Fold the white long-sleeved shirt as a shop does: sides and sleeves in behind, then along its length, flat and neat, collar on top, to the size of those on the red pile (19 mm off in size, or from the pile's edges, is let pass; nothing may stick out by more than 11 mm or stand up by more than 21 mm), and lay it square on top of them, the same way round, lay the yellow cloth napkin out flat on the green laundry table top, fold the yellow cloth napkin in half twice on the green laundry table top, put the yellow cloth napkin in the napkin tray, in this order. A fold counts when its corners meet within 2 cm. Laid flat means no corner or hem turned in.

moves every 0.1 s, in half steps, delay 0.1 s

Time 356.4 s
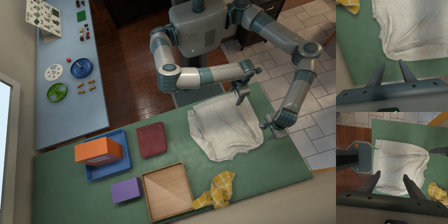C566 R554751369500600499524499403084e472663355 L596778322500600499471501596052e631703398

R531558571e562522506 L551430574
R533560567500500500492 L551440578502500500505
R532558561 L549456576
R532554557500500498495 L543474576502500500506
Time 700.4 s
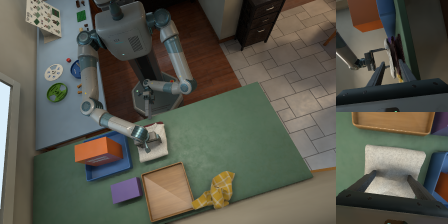C566 R422795314499600501403499476116e349726356 L414798363504500400506600500051e487769405

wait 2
R500502498
R500502496
R500502492
R502502490
R502500488
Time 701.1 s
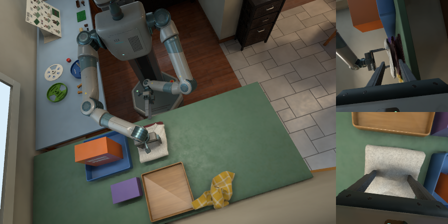C566 R423795314499600501403499476116e349726356 L414798363504500400506600500051e487769405

R502502488
R502502488
R502502488
R502500488
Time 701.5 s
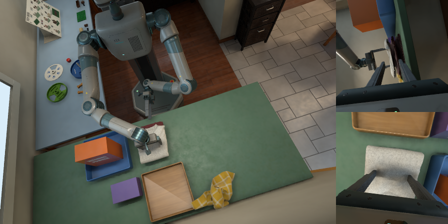C566 R423795312499600501403499476116e351726356 L414798363504500400506600500051e487769405

R502502488
R500502490
hold
hold
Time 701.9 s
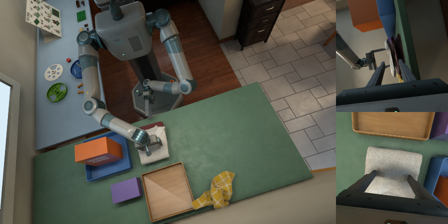C566 R424795310499600501403499476116e353725356 L414798363504500400506600500051e487769405

hold
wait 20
L500496500490500500500e508516512
L498494500482500499500e509532526
L500494500476500499500e511542536
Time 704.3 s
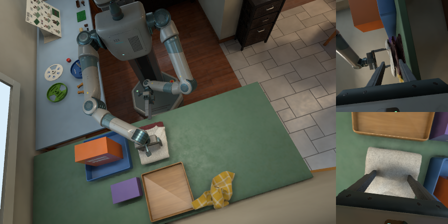C566 R424795310499600501403499476116e353725356 L414798363504497400506600497051e487770406

L500490500472500499500e509540538
L500490500472500499500e509538538
L500492500474502497500e509534536
L502494500482500497500
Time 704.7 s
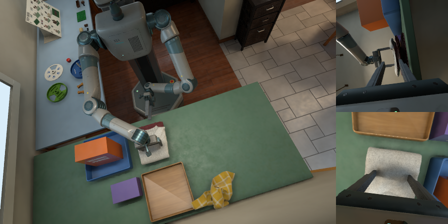C566 R424795310499600501403499476116e353726356 L414797362504481402506598481051e488777412

hold
hold
hold
hold
hold
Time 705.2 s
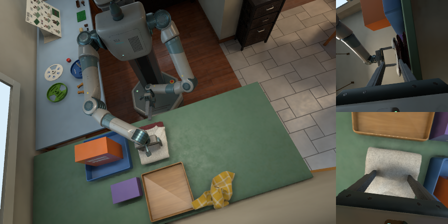C566 R424795310499600501403499476116e353726356 L414796362504475403507597476051e489780415

hold
L498498500
hold
hold
L500500500
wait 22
R500496500
R500488500
R498476500
R498468502498500498490
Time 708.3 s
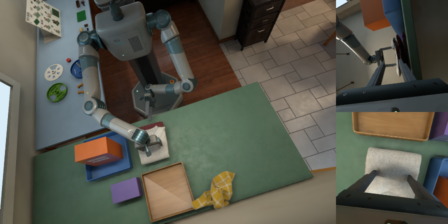C566 R424794310499600501403499476116e353725356 L414796362504475403507597476051e488780415

R496466504498500498490
R498468506498500498490
R498476508500500498460
R498482510500500500460
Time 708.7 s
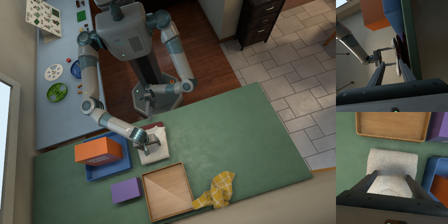C566 R423789310500600500403500476102e351723356 L414796362504475403507597476051e488780415

R498494510500500500470
R498500506
R498510504
R498512502
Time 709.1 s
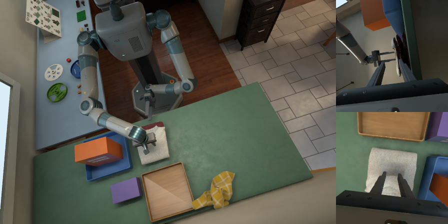C566 R423788311500600500403500476042e350723355 L414796362504475403507597476051e488780415

R498510500
hold
hold
hold
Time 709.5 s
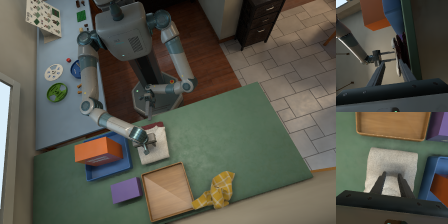C566 R423790311500600500403500476042e350724356 L414796362504475403507597476051e488780415

hold
R500500504
R500504504
R498510502
R498512502
R498512502
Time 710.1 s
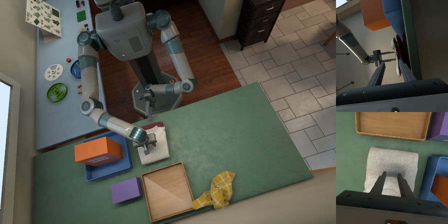C566 R423791311500600500403500476042e350724356 L414796362504475403507597476051e488780415

R500510502
R500508502
hold
R500502502
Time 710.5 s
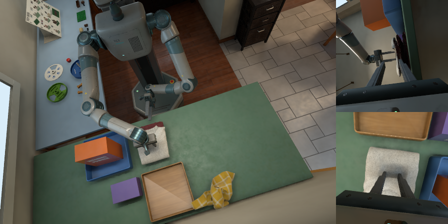C566 R423793311500600500403500476042e350725356 L414796362504475403507597476051e488780415

hold
R498502502
hold
R498500502500500500492
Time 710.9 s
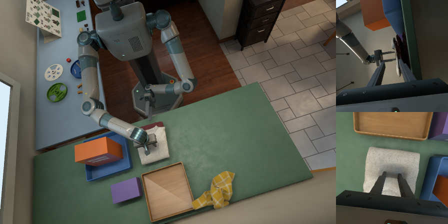C566 R423793311500600500403500476042e350726356 L414796362504475403507597476051e488780415

R500500502
hold
hold
R500500502500500500496
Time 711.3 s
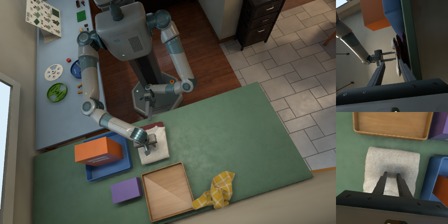C566 R423794311500600500403500476034e350726356 L414796362504475403507597476051e488780415

hold
R500498502500500500494
R500498502
hold
